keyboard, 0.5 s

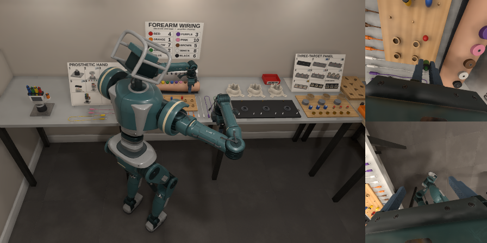R 266 1099 1065, 0 100 0, 15 0 -99, 110. L 129 1232 1571, 0 100 0, -4 0 100, 16. Base. Camera 2120, 4 71 71, 100 -6 0

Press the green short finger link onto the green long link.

L> a5 r15 s2 x16
